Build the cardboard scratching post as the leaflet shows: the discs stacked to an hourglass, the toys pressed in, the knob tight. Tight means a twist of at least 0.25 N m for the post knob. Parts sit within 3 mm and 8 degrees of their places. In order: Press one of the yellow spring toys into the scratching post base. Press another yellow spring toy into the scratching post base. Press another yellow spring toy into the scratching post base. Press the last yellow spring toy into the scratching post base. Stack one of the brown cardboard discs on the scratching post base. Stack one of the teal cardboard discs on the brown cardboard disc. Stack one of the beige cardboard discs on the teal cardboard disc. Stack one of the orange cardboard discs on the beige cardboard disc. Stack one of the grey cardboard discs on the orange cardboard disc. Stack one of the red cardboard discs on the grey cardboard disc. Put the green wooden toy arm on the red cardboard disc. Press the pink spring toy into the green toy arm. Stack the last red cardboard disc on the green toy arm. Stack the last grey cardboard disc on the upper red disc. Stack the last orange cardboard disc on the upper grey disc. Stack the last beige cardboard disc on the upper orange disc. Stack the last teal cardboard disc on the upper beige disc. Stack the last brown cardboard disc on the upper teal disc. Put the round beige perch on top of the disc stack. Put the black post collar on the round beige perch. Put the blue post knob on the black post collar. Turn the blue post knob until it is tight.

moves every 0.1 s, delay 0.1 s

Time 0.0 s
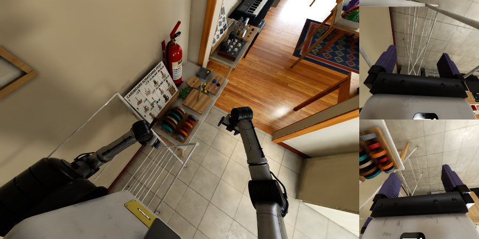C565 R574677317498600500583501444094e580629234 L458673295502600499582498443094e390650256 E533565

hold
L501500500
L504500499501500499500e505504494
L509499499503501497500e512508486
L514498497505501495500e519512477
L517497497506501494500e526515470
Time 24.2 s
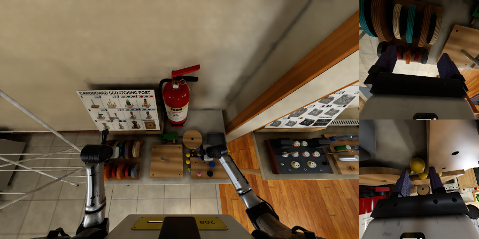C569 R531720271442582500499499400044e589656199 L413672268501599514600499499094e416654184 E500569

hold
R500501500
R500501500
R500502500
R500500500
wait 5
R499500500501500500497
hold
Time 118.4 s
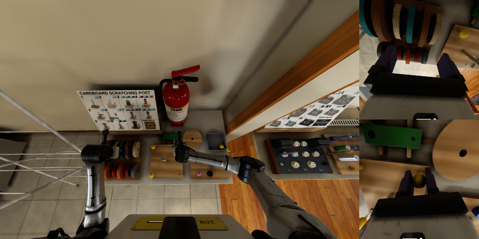C569 R498710285489592537596501527028e582649247 L413672268501599514600499499094e416654184 E500569

hold
hold
R500502500
hold
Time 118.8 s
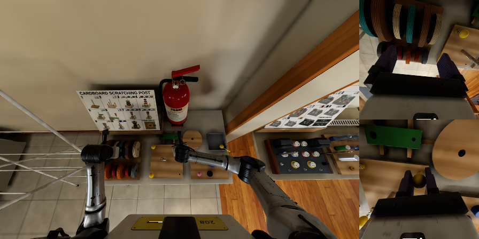C569 R498709285489592537596501527028e582649247 L413672268501599514600499499094e416654184 E500569

R500503500
R500503500
hold
R500501500
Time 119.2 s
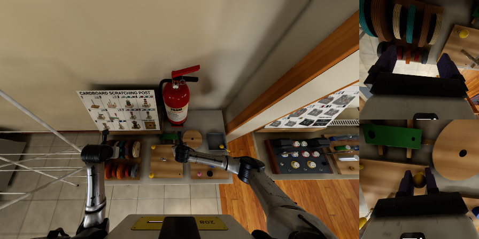C569 R498710285488592537596501527028e582649247 L413672268501599514600499499094e416654184 E500569

R500501500
R500501500
R500501500
R500501500
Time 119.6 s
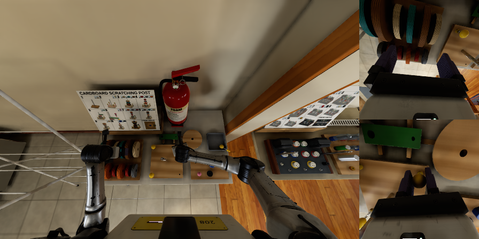C569 R498711285489592537596501527028e582649247 L413672268501599514600499499094e416654184 E500569

R500501500
R500501500
R500501500
R500501500
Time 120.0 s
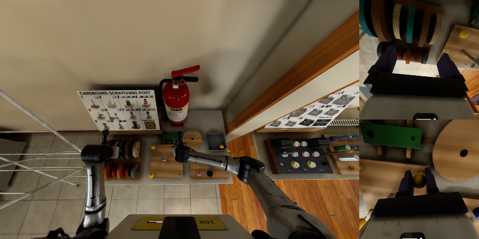C569 R498711285489592537596501527028e582649247 L413672268501599514600499499094e416654184 E500569

R500501500
hold
R500502500
R501503500
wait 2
R500503500
hold
R500504501
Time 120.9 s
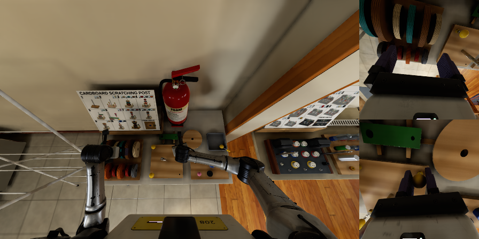C569 R498712285489592537596501527028e581649246 L413672268501599514600499499094e416654184 E500569

hold
R501505500
R500506500
hold
R500500500
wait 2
